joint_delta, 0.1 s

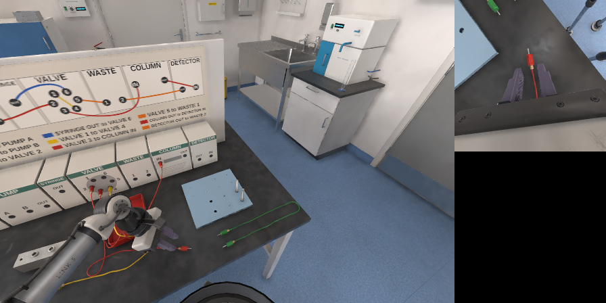R joints -110 81 100 123 -107 -80 80, 507 175 59, -1 -50 -87, -100 1 0, 26. Torso joints 684. Base. Head 0 41. Camera 254 0 664, 75 0 -66, 0 -100 0

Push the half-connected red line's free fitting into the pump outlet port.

R501499502500502500502500 B500500500 E501500
